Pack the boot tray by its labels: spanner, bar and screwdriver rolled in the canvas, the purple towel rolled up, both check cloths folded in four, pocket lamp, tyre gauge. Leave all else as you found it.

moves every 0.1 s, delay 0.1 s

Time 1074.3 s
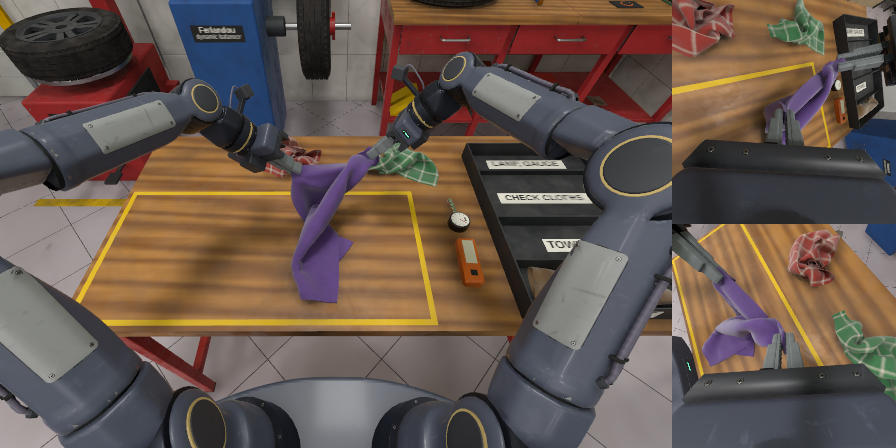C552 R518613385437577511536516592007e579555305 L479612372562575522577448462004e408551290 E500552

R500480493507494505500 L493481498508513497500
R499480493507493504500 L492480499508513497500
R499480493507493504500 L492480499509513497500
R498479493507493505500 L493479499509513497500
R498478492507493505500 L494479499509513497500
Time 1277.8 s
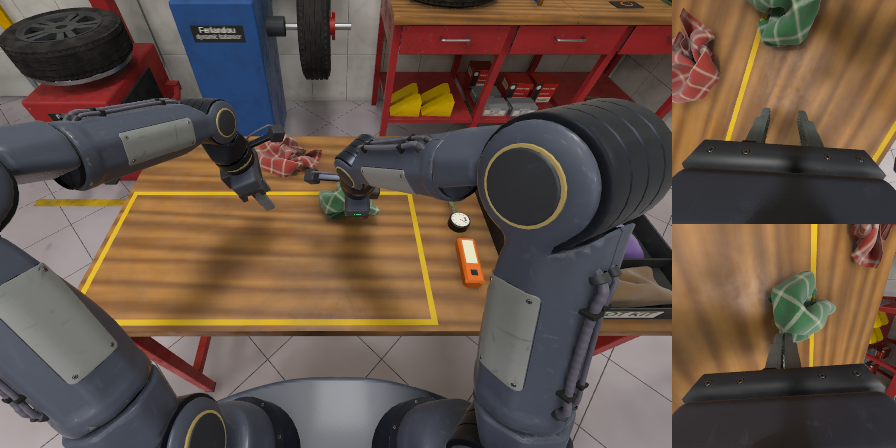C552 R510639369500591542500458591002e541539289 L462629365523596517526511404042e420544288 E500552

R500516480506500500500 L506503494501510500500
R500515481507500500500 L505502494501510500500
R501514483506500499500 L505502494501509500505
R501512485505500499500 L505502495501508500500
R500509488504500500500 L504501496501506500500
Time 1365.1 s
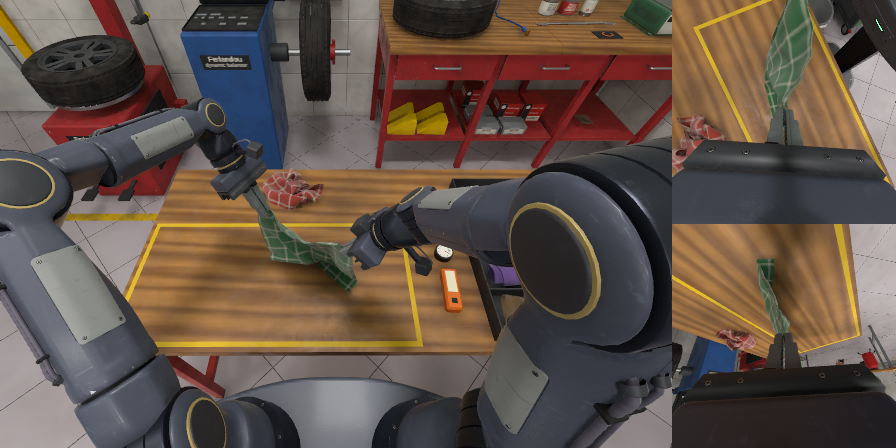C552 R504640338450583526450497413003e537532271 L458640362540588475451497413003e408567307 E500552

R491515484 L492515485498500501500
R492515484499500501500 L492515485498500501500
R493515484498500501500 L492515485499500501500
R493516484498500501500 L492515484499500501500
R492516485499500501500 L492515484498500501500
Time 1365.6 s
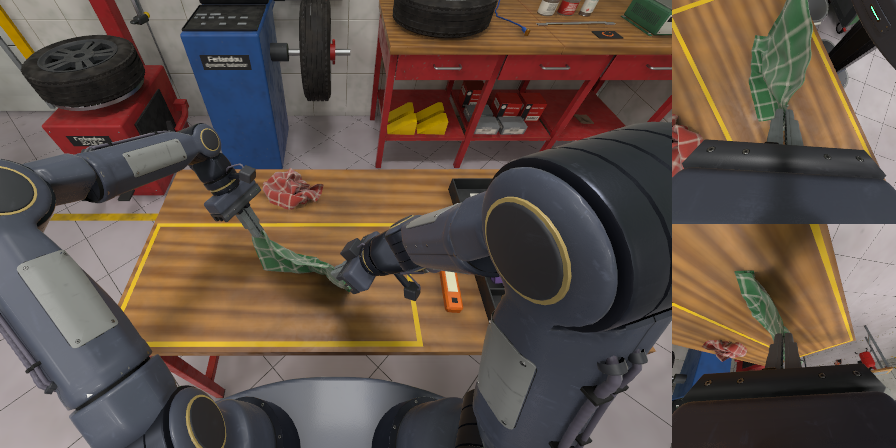C552 R499649330449583523450494414003e535534274 L454649355539588472451494413003e404567304 E500552

R492515485499500501500 L493514484498500501500
R493515485498500501500 L493514485498500501500
R493512487 L493512486
R494510488499500501500 L494511487499501501500
R496508490499500501500 L495508489
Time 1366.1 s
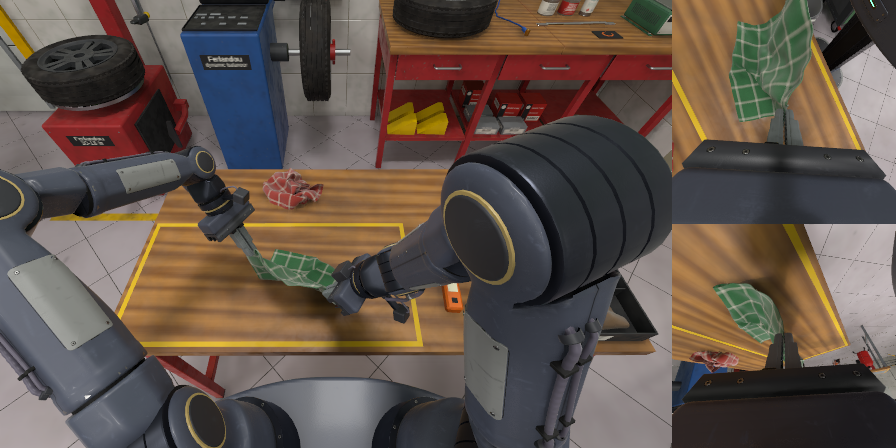C552 R494657322448583521450491414003e531536279 L450657347537588469451491413003e400567302 E500552

R498506493499500501500 L497505492499500501500
L499503496
hold
L501499499
hold
hold
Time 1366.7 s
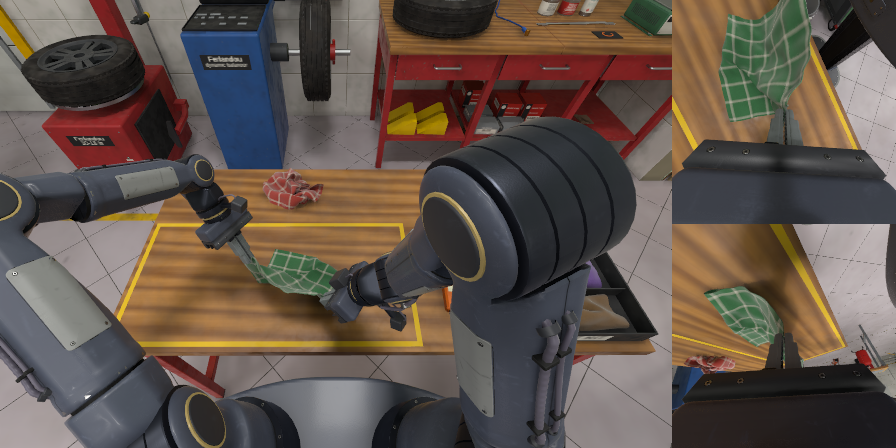C552 R493659320448583520450490414003e527538280 L448659344536588468451489414003e400568301 E500552

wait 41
R503495502 L502495503501500500500
R506490506501500500500 L505489507
R509485512502500499500e513493492 L509483512501500499500
R510481515502500499500e514493489 L511479515502500499500
R509479515502500499500e514493488 L510478515502500499500
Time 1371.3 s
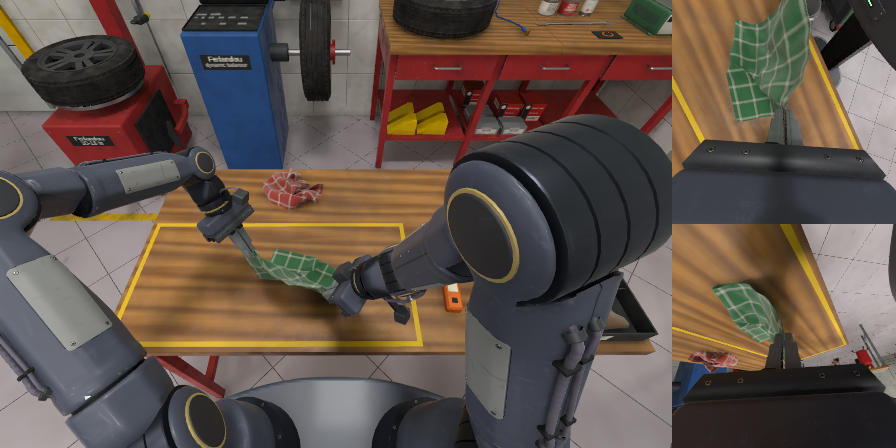C552 R495656323448583522450491414003e532536278 L450655348537588469451491414003e401567302 E500552

R509478514502500499500e511494487 L510478515502500499500
R510477515502500499500 L511478515502500499500
R511478516502500499500 L511478515502500499500
R511478516502500499500 L510478515502500499500
R510477515 L509478515502500499500
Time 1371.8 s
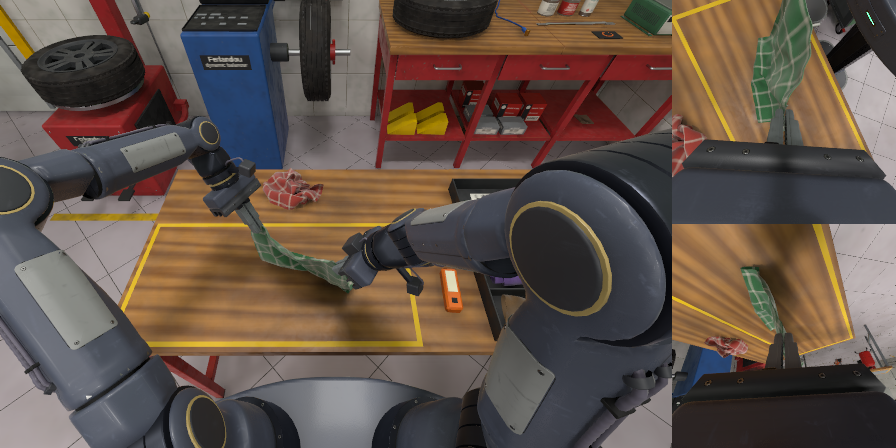C552 R501644332449583524450495413003e538533271 L455643357539588473451495413003e405565304 E500552

R510474514501500499500 L509476514502500499500
R510473513502500499500 L509474514
R509474513 L509475514501500499500
R509478514501500499500 L509478514501500499500
R510484516 L510484516501500499500
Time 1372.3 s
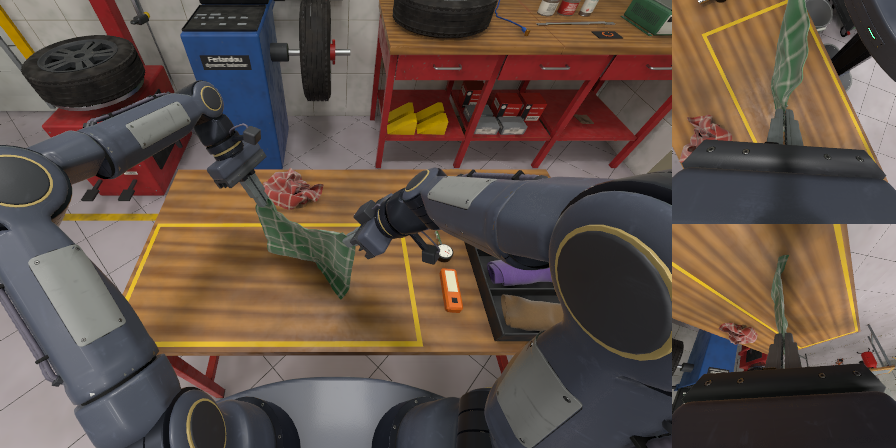C552 R505631340451583526451498413003e541531265 L459632365540588475450498413003e410565307 E500552

R511490517501500500500 L512491518
R512496520501501500500 L513497520501500500500
R512499521e492505518 L513500521
R512500520e492505519 L513503520
R511501519e495506519 L513504518
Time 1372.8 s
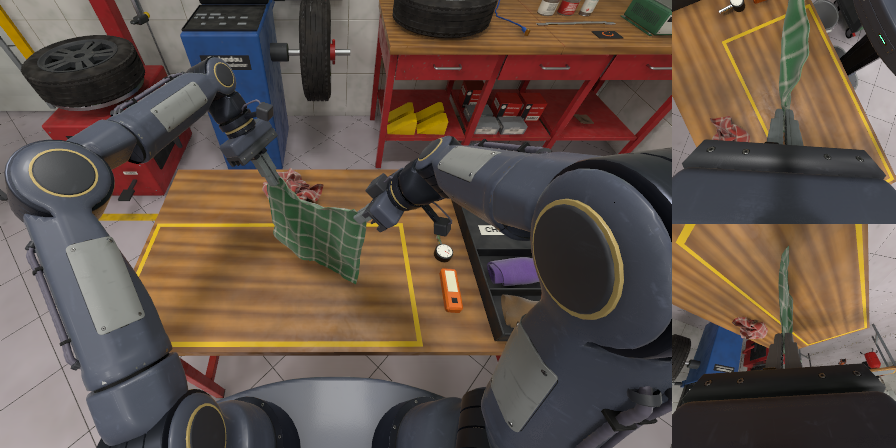C552 R511625350452583528450500413003e539532270 L465626375541588476450500413003e417569315 E500552

R509501515e497505516 L510503514
R506501510e497504512 L507502510
R503500505
L501500500
hold
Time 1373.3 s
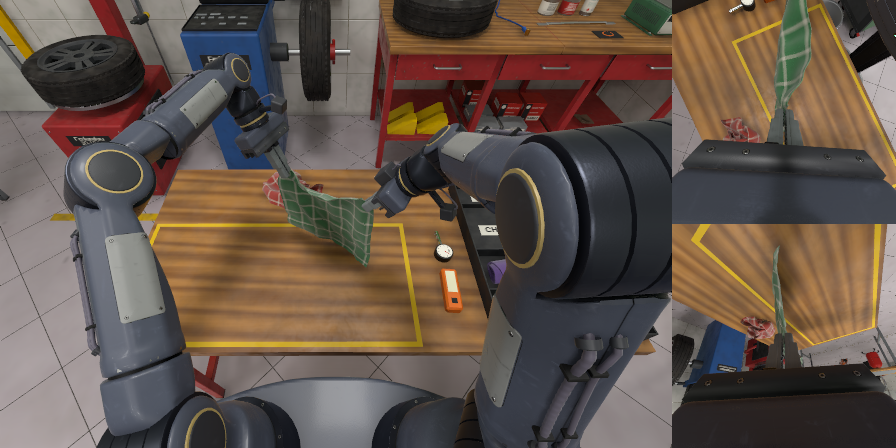C552 R515626359452583528450500413003e537534277 L470628383541588476450500413003e424575322 E500552

hold
hold
hold
hold
hold
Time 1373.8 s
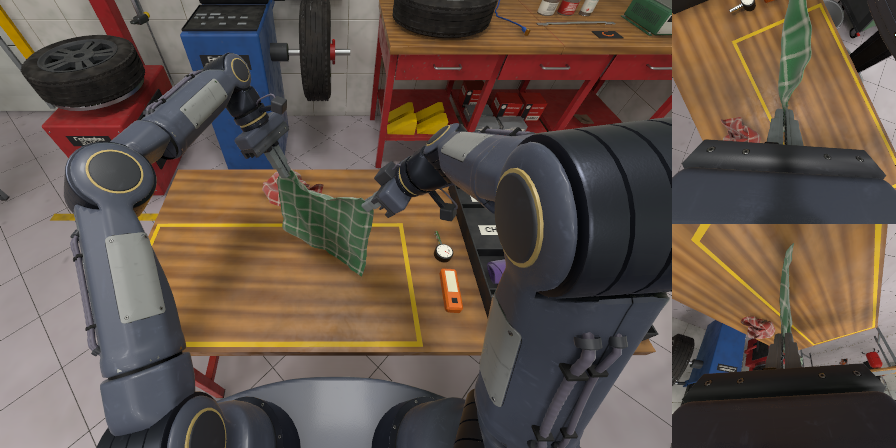C552 R515626359452583528450500413003e537534277 L470628383541588476451500413003e424575322 E500552

hold
hold
hold
hold
hold
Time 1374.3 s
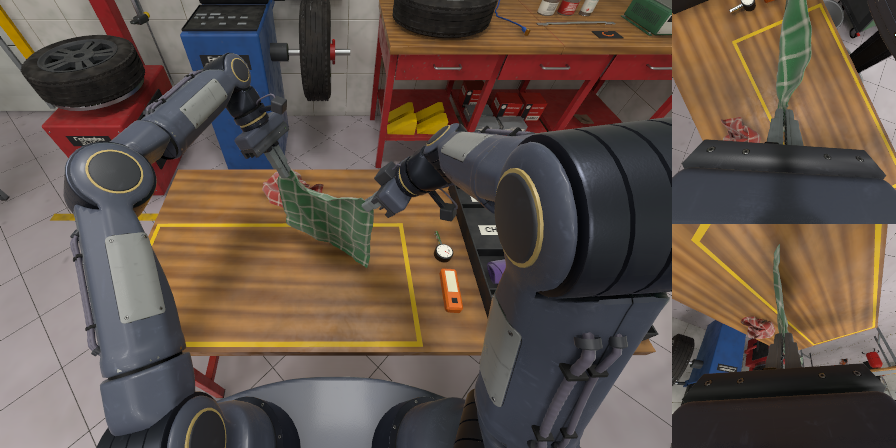C552 R515626359452583528450500413003e537534277 L470628383541588476451500413003e424575322 E500552

hold
hold
hold
hold
hold
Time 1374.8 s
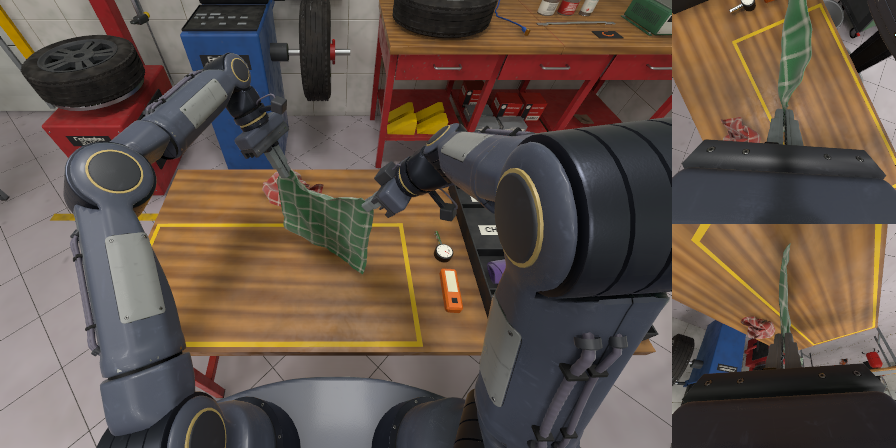C552 R515626359452583528450500413003e537534277 L470628383541588476451500413003e424575322 E500552

hold
hold
hold
hold
hold
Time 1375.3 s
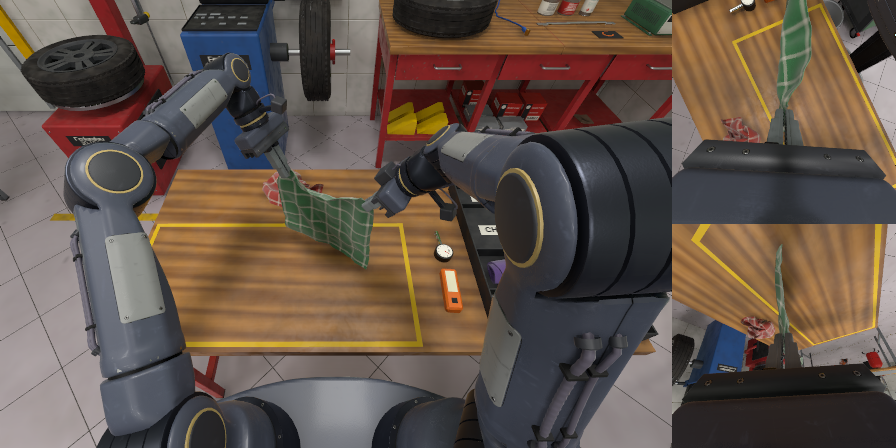C552 R515626359452583528450500413003e537534277 L470628383541588476451500413003e424575322 E500552

hold
hold
hold
hold
hold
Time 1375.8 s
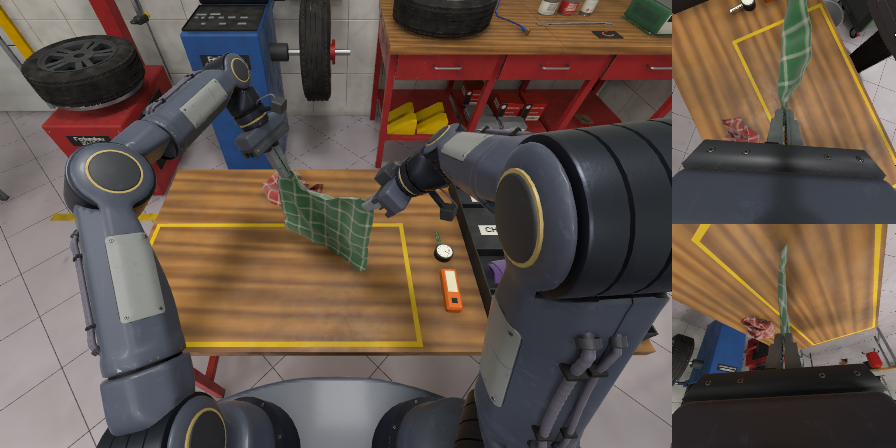C552 R515626359452583528450500413003e537534277 L470628383541588476451500413003e424575322 E500552

hold
hold
hold
hold
hold
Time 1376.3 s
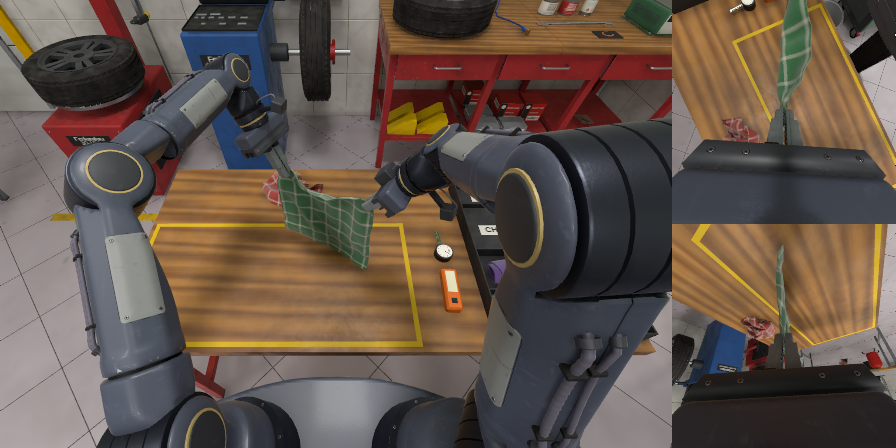C552 R515626359452583528450500413003e537534277 L470628383541588476451500413003e424575322 E500552

hold
hold
hold
hold
hold
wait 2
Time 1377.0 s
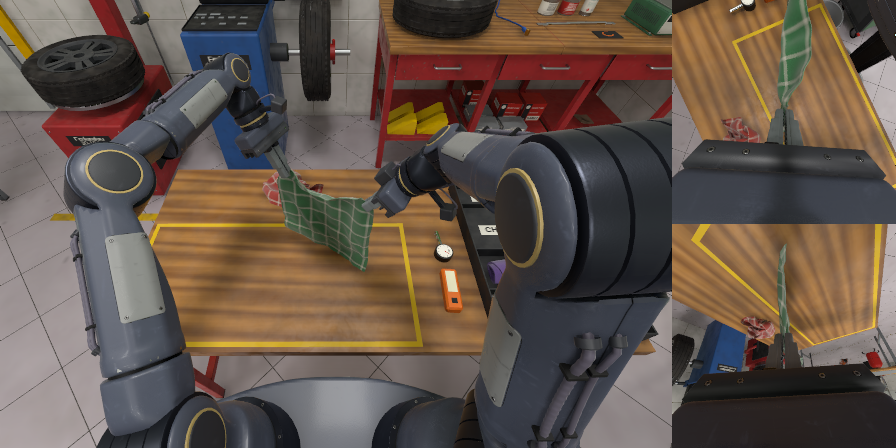C552 R515626359452583528450500413003e537534277 L470628383541588476451500413003e424575322 E500552

hold
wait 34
R486507476499500501500 L488506476499500501500
R472515453498500501500 L476513453498500501500
R468521443498500501500 L470519444498500501500
R472528446497500502500 L470527446497500502500e465487468
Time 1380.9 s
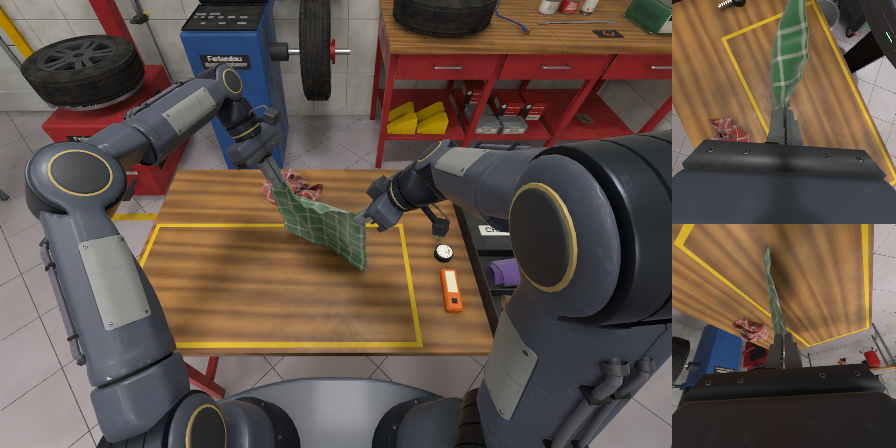C552 R509630349451583527450498413003e538533271 L465631374540588475451498413003e415569314 E500552

R476536455497500502500 L474535453496500502500e472495475
R478543461497499502500e490505517 L477541458496500501500
R482547470497499502500e481511531 L482544466497500502500
R485549477497500502500e471518540 L486545473497500502500
R492533487e477515528 L493529485
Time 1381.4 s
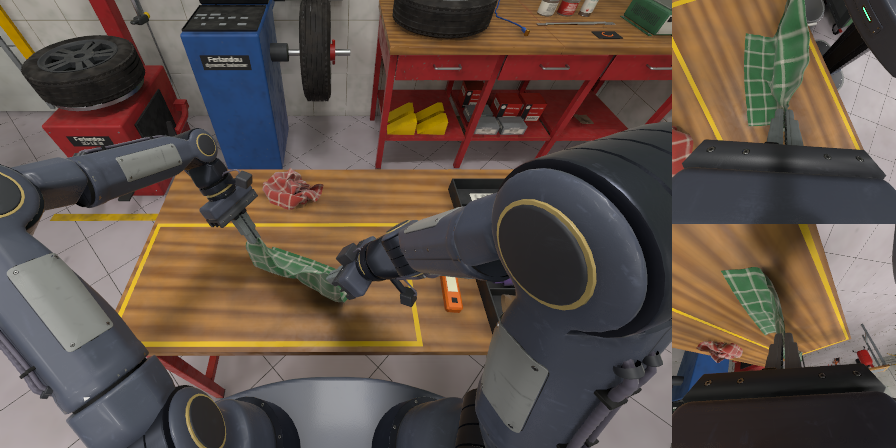C552 R496651326448583522451492413003e535534276 L452651350537588470451492413003e401566302 E500552

Re490507512 L497512494
hold
R501499499
L501499499
hold
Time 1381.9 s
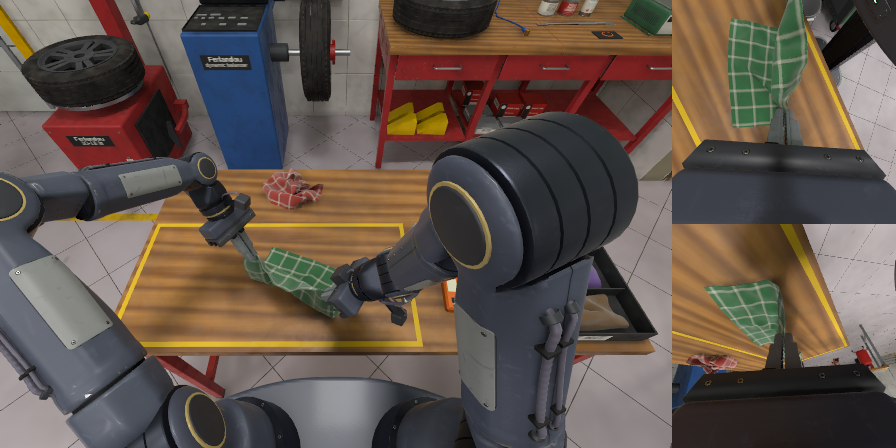C552 R494660323447582521450490414003e529538283 L450659346537588469451490413003e399569302 E500552

hold
hold
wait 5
R503500500498499501500 L501500499499500501500
R505502502497498501500 L501502499497498502500
R506504504496497502500 L502504500496497502500
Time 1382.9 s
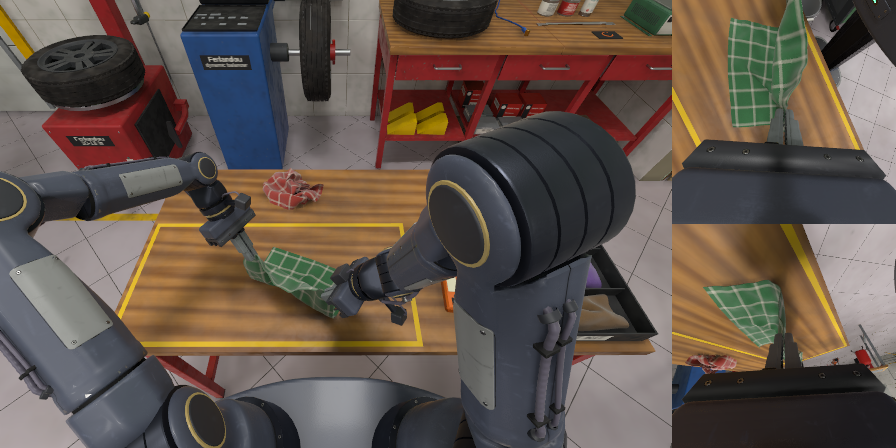C552 R494660323447582519451489413003e530538283 L450659346536588468451489413003e400569303 E500552

R506506505495496503500 L502506500495496502500
R507507507495496503500 L503507501495496503500
R507508508495495503500 L503508501495496503500
R507509508495496503500 L504509502495496503500
R507509508495497502500 L504509503495497503500
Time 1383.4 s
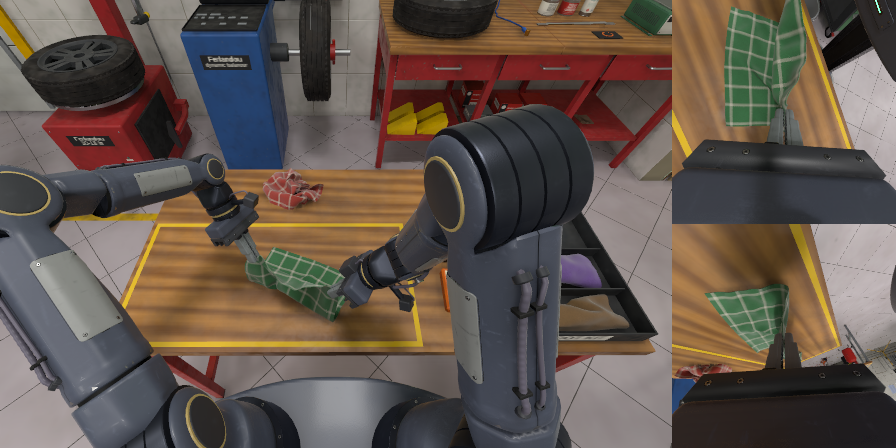C552 R497663326443581510457480412003e531543293 L451662347535586464457480412003e402572307 E500552

R507510509494499502500 L505510506495499503500
R507511510494500503500 L506511510495500503500
R506512512494500503500 L507512513494500504500
R505512512495500503500 L506512514494500504500
R506513511495500503500 L506512513495500503500
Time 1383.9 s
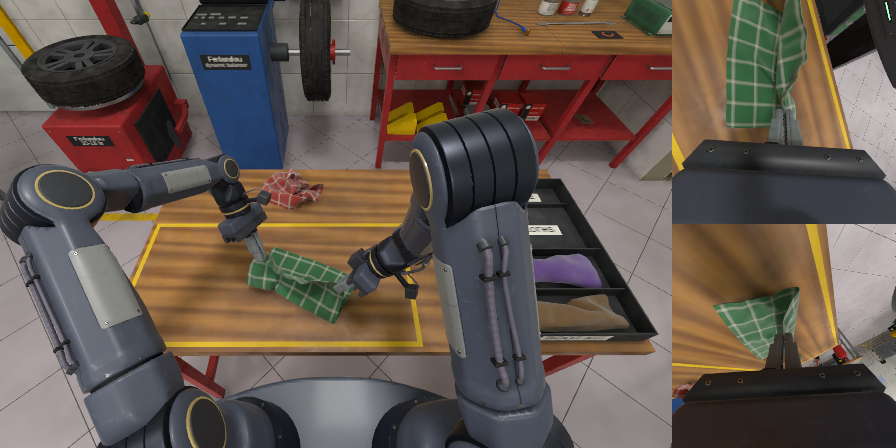C552 R500669333438579498462468413003e530551304 L453669352531584455462467413003e408580316 E500552

R506513511495500502500 L506512511495500503500
R505513510494500502500 L506513510495501504500
R504514509494500503500 L506514509496501504500
R504513508495500503500e499520516 L505513508496500503500
R503510506497500502500 L504511507496500502500
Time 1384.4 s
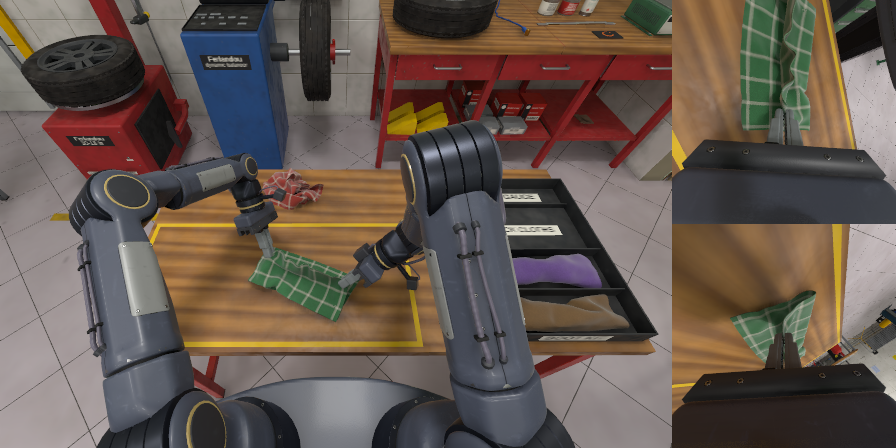C552 R503676338435575490463458417003e531562315 L456676358526581447464457417003e417591326 E500552

R502508504497500501500 L503508504497500502500
R502506503 L502505502
hold
L500500499500500500500
hold
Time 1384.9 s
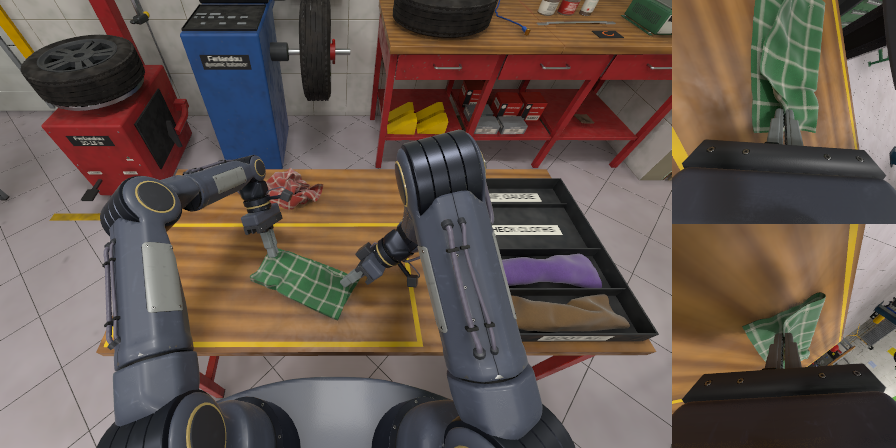C552 R504681341433573486465452420003e531567319 L457681361523579443465452420003e421597329 E500552

L501499499
hold
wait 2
R502501500499500501500 L501501499499500501500
R503502502 L501502500
R504504503498500501500 L503504501498501501500
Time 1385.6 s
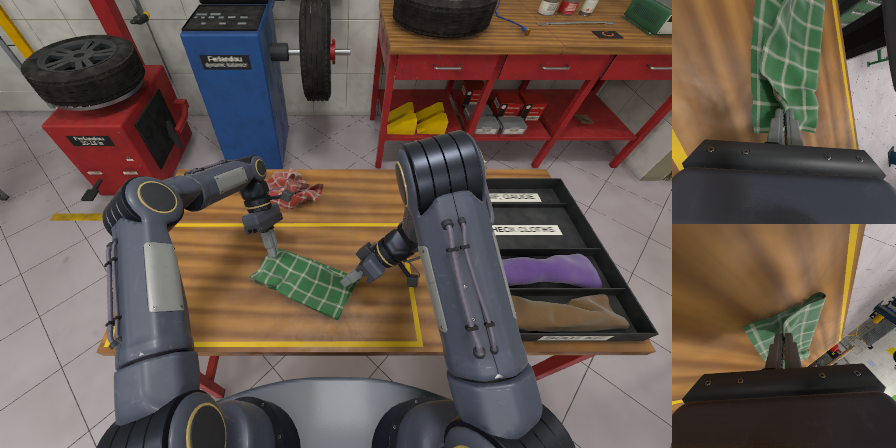C552 R504682342433573485465451420003e531567319 L458681361523578442466451420003e422597329 E500552

R504505504498500501500 L503506501498501502500
R504506504498500501500 L503506500
R504505503498500501500 L503505500499500501500
R504504503 L502503500499500501500
R503502502 L501502500499500501500
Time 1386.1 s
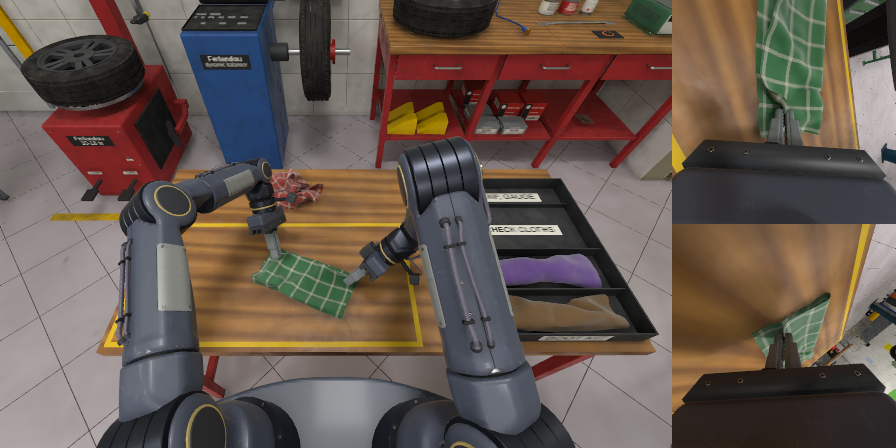C552 R506685344432571482466448422003e533572322 L459684362520577440466448422003e425602331 E500552

R502501500499500500500
hold
hold
hold
R501498500501500500508 L501498500500500500508
R502496501 L501496501
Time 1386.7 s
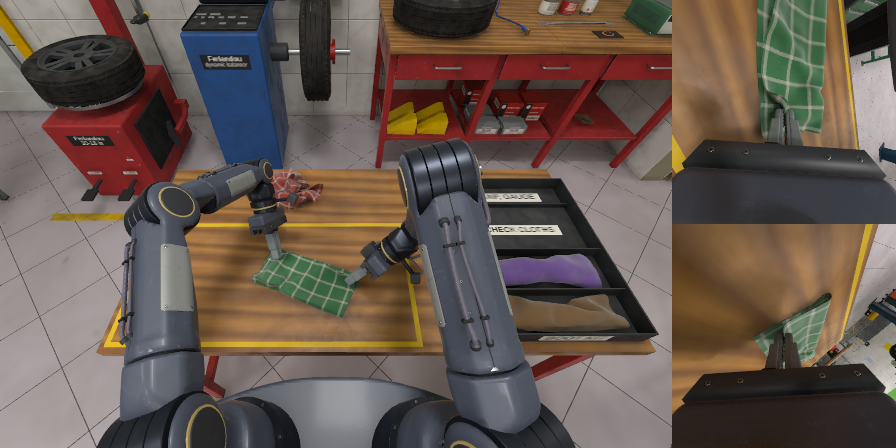C552 R507685345432571482466447422003e533573323 L459685362520577439466447422003e426603331 E500552

L501497501
R501498501500500500503 L500498501500500500509
R506495503 L499495506501500500500
R512490506502500500503 L498490512502501500503
R515486509504500499500 L498487516505502500500
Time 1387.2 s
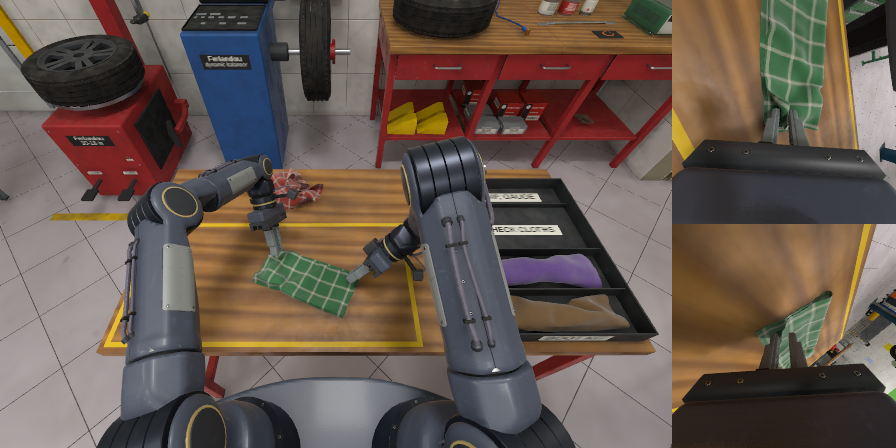C552 R509683346432571482466448422016e534572323 L459683365520577440466448422016e427603332 E500552

R515483510506500496514 L499484516508503502514
R510475506507498491500 L499475510512503503500
R505470501507496487500e479471473 L498468503514503502500
R502478499504497491500 L498477500509502501500
R500492499 L500492500503501500500
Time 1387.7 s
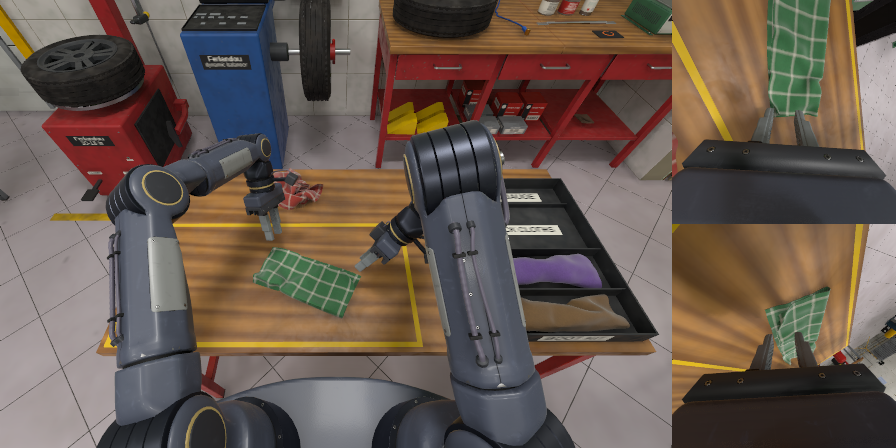C552 R514672350441580489463461416030e532561314 L457672371515587453464460416030e426591329 E500552

hold
R501500500500500500500
R500499499501499500500 L500499497500499500504
R498499501501497499500 L500498494501497500500
R497499503502494499503 L501498490502494500503
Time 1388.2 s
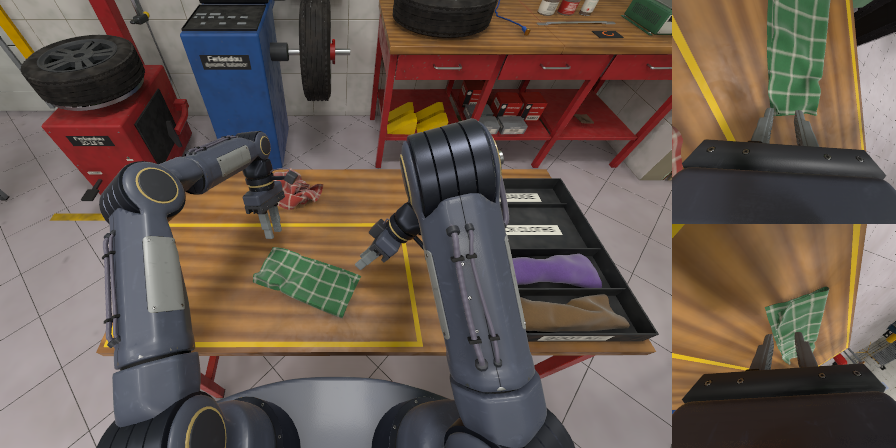C552 R514670350444582489463463415030e530559313 L458670371514588455463462415030e426589328 E500552

R496499506503490499500 L502499484503490499500
R494499508504486498505 L502499480504487499500
R493499508505485498500 L503499479505486499500
R493499508505486498500 L503498479505486499504
R492498508504486498500 L503498480504486499500
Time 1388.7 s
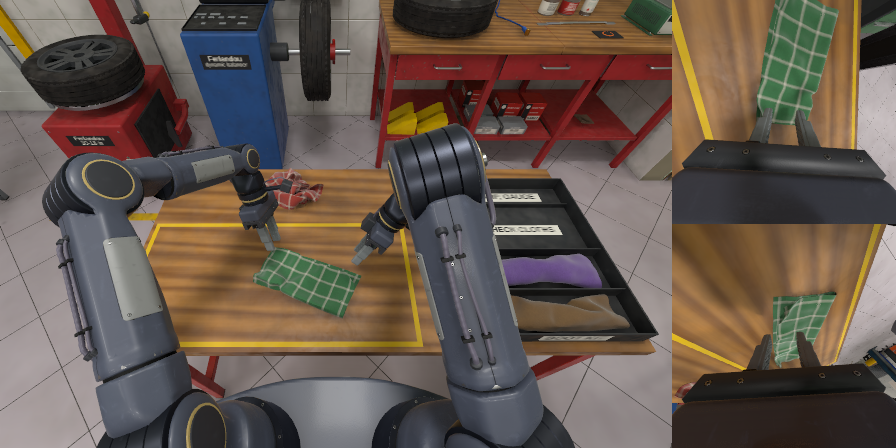C552 R511670355450585482483470406035e528562314 L459670362524591466483469406033e417579321 E500552

R492498508504486498504 L503499481504486500506
R493500508505486498500 L503500482504486500500
R493500507505486498500 L503500483504486499500
R492500506505485498500 L503500484504486499500
R492500505504486499504e489508501 L503499485505486499504
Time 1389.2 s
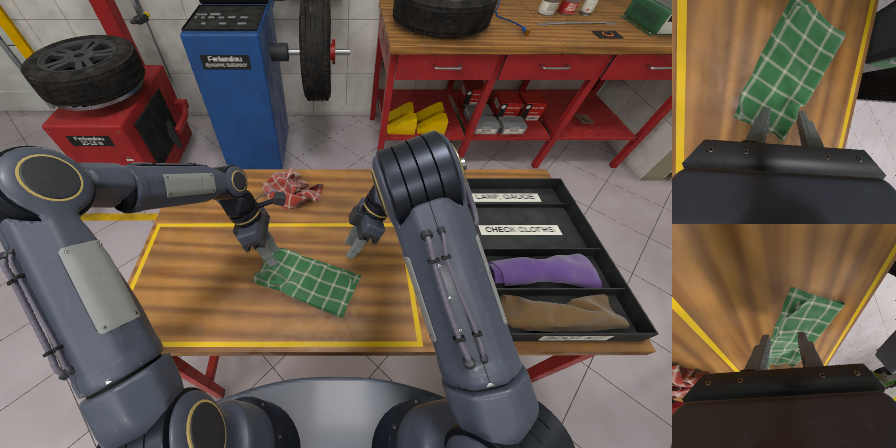C552 R507670359459588477508478403039e523565315 L460670352533593481509477403039e411568310 E500552

R492500504504486499500 L502499486505486499500
R492500502505485498500 L502499487504486499500
R492499501505485498500 L502499489504486500500
R492499500504486499503 L503499490504486500503
R490500499504486500500 L504500490503486500500
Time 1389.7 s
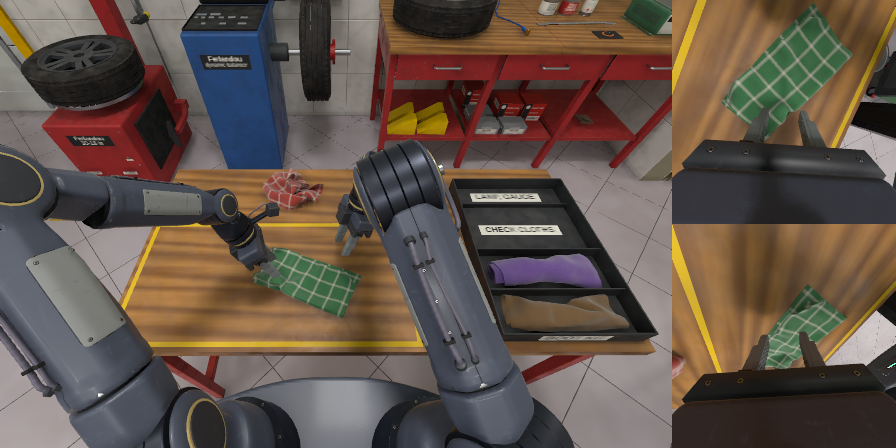C552 R502670361469591474534485407046e518568314 L461670346536593498534485407046e409560302 E500552

R489501499503485500500 L505500490503485501500
R488501499503485501500 L507500490503485502500
R488502498503486501500 L509501489502486502500
R487502497503486501500 L511502490502486502500
R486503497503486501505 L511503491502486502505
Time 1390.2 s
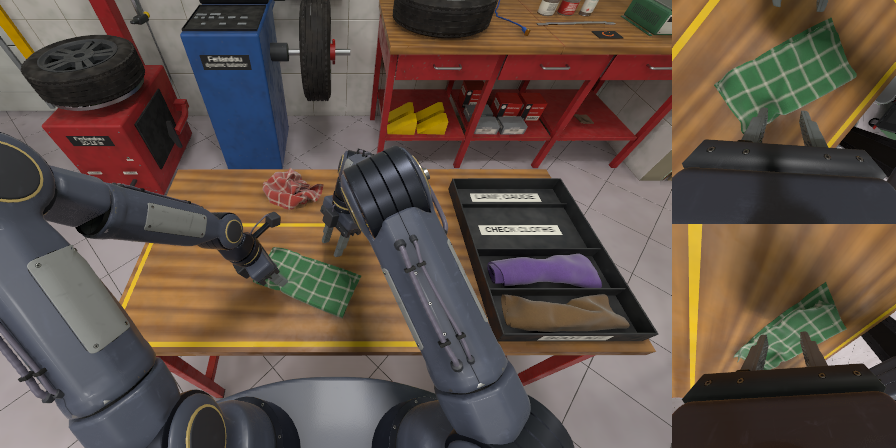C552 R495671361476593472559491420046e515570314 L465671340533594513559490420046e416552298 E500552

R486504497503485501500 L512504491502485502500
R486505496503485501500 L512504492502485502503
R488506496503486501500 L512505493502486502500
R490507497503485501503 L511507494502486502500
R491508497503485501500 L509509495502485501500
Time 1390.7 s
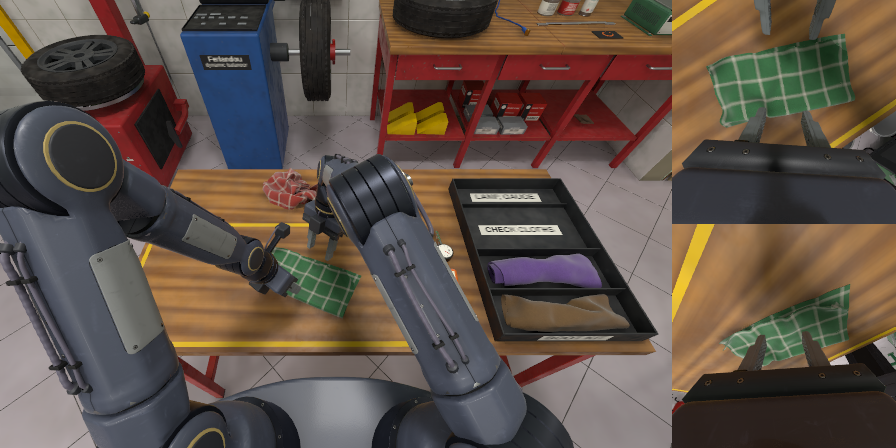C552 R488674359482594471577496437051e510573314 L470673337525594524578495437051e436546300 E500552

R491509497503486501500 L507509496502485501500
R494509496503488501500e492508499 L504508498502487502500
R496510496502490501500e493507500 L503509499502490502500
R498511497501494501500e496508502 L503512500
R499513498e497508503 L502513501501499500504
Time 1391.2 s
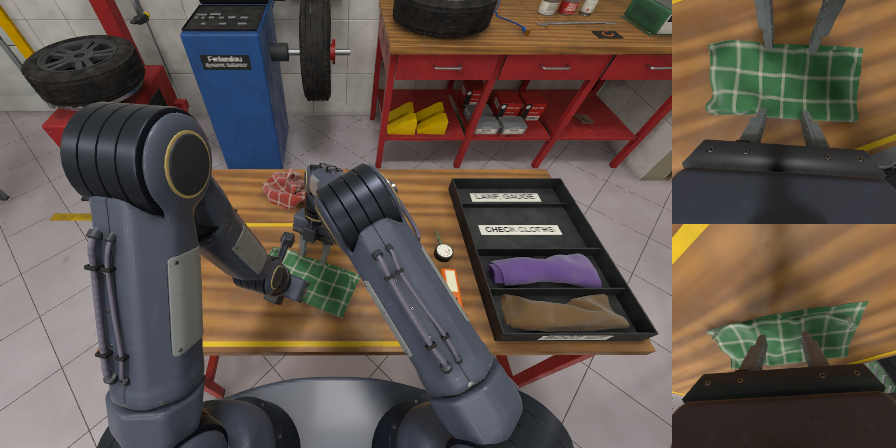C552 R484679358487595472591500458049e506577313 L473678336515593532591499459049e456547302 E500552

R500509498e499506502 L501509500500500500500
hold
L501499498500500500497
R500499499
hold
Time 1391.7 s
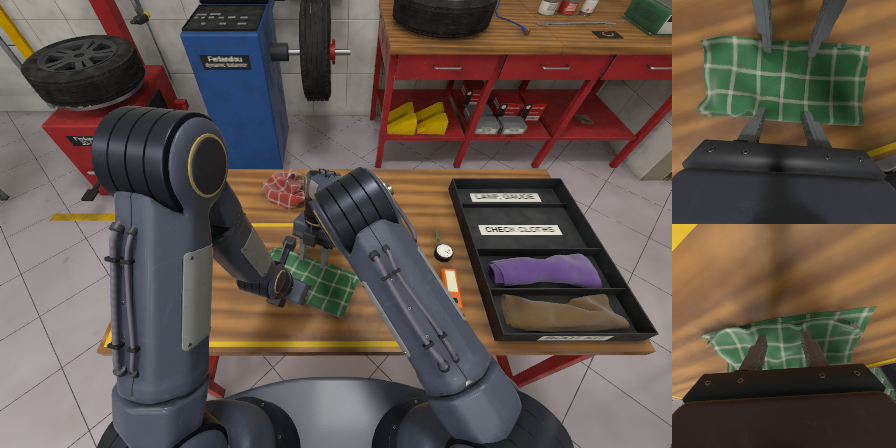C552 R483683357487595472592500460049e506579314 L474682336515593533592499460053e459550306 E500552

L500500499500500500507
hold
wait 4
R500501499 L501501500
R500503500 L501504501
R500505500 L500506502
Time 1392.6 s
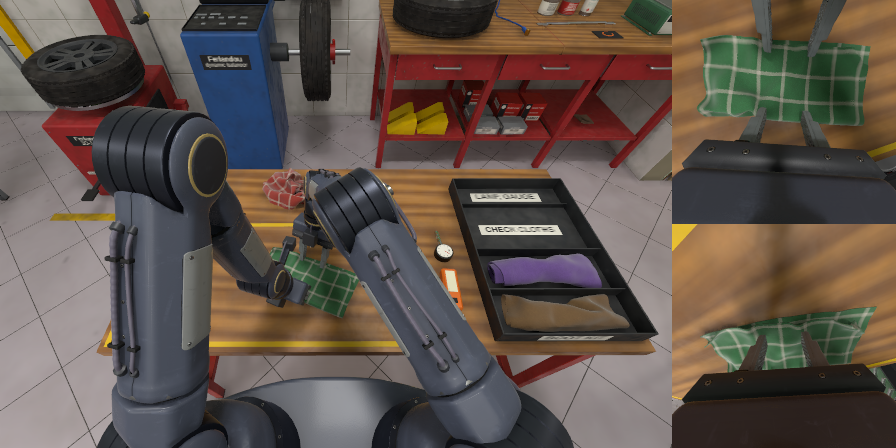C552 R483683357487595472592500460049e506579314 L474683336515593533592499460050e459551306 E500552

R500507500 L499508501
R500507499 L500508501
R501506499 L501507500
R501504499 L501504499
R501503499 L501503499
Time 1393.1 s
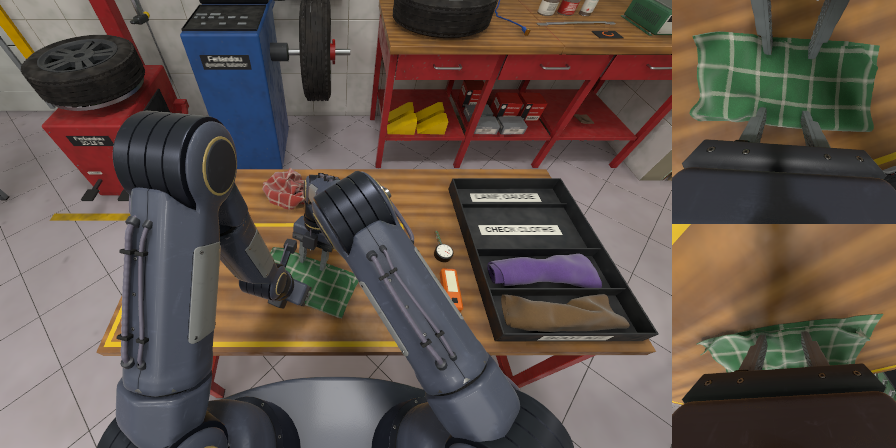C552 R483687358487595471591500460049e505581315 L474687337515593533592499460050e460554310 E500552

hold
hold
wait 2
R500501499500500500492 L500501499500500500490
L500501499500500500490
L500501499500500500490
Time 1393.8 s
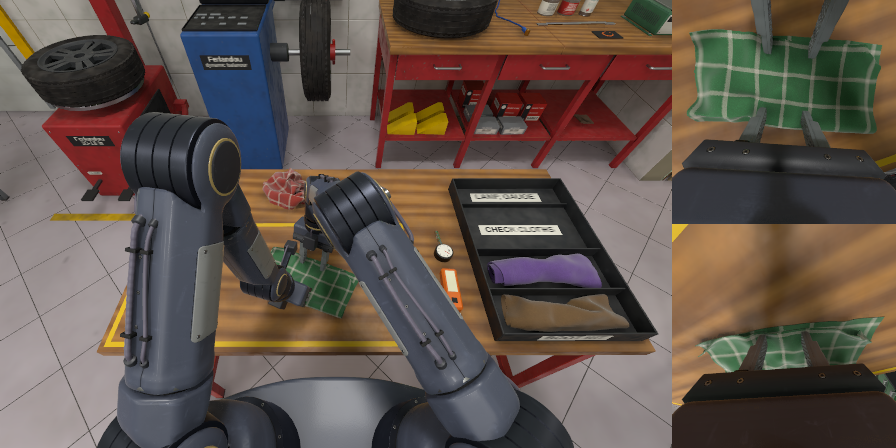C552 R483688358487595471591500460049e505582316 L474688337515593533592500460050e460555311 E500552

R500502499
L501502499500500500504
R501502499500500500503
hold
hold
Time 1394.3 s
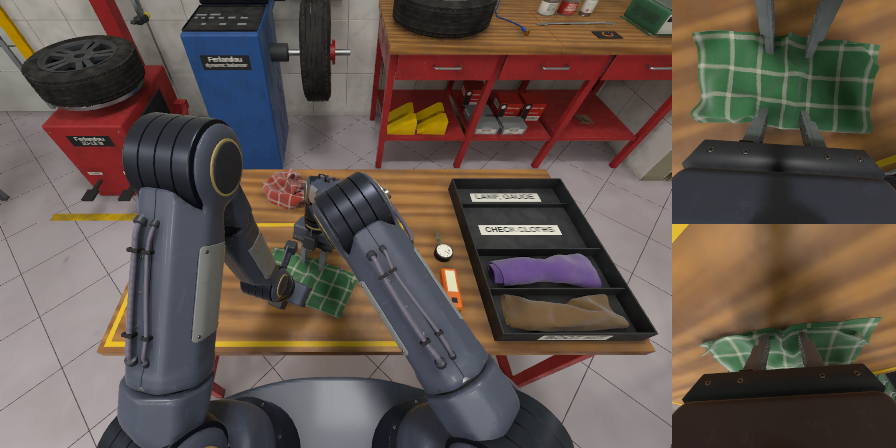C552 R483688358487595471591500460041e505582316 L474688337515593533592500460044e460555311 E500552

R501502499501500499495 L500501499499500500490
R501502499500500499490 L500501499500500500490
R501502498500500500490 L500502499500500500490
R501502498500500500490
L500501499500500500504
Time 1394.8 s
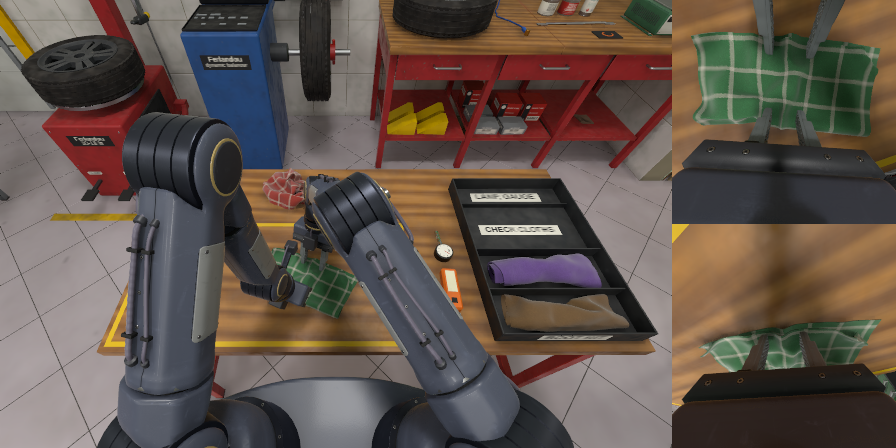C552 R483688358487595472591500460039e505582316 L474688337515593533592500460034e460555311 E500552

R500502499500500500504
hold
hold
R501502499500500500497 L500502499499500500490
L500502499499500500490
L500501499500500500490
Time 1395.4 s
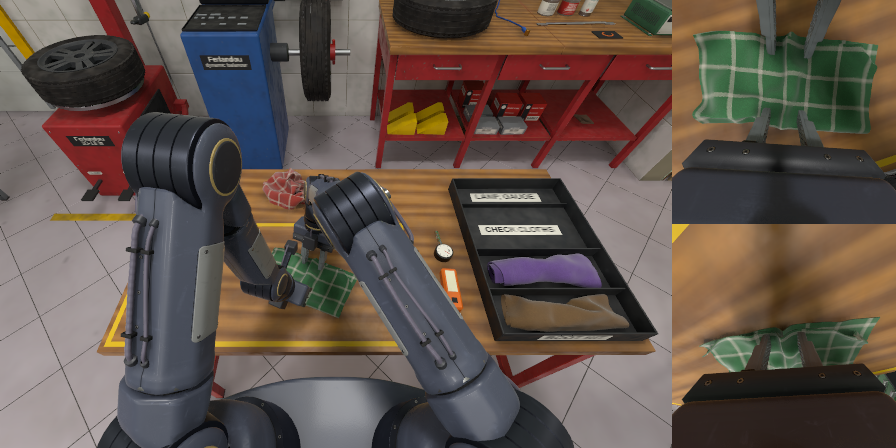C552 R483688358487595472591500460038e505582316 L474688337515593533592500460038e460555311 E500552

hold
hold
L500502498500500500504
R501502499500500500492 L500502498500500500497
hold
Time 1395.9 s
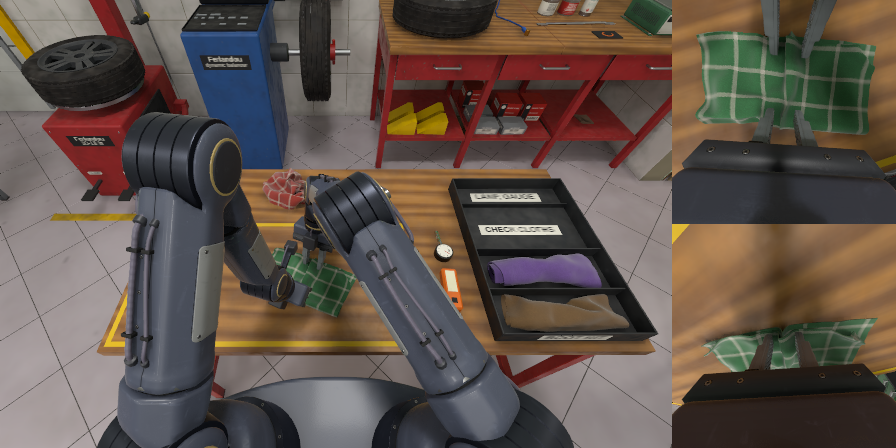C552 R483688358487595472591500460025e505582316 L474688337515593534592500460028e460555311 E500552

hold
hold
R500502498500500499495 L500502499499500500492
hold
hold
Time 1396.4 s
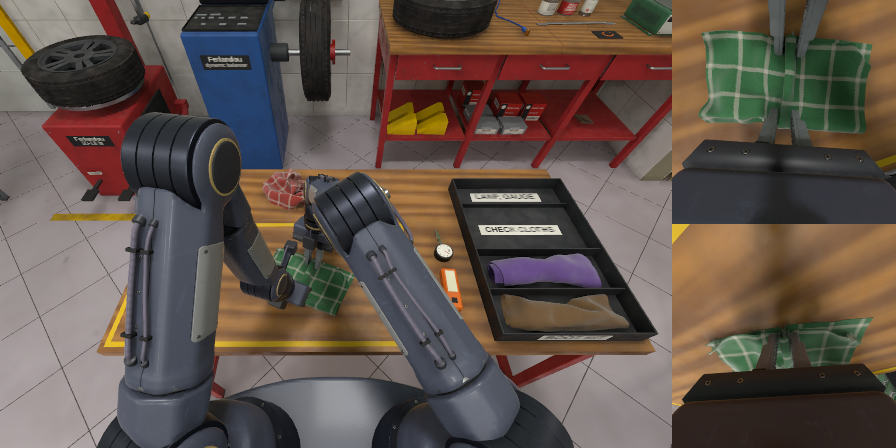C552 R483688358487595472591500460019e505582316 L474688337515593533592500460019e460555311 E500552

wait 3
R501501499500500500493 L500501499500500500493
hold
R501501498500500500493
L500501499500500500504
L500501499500500501514
hold
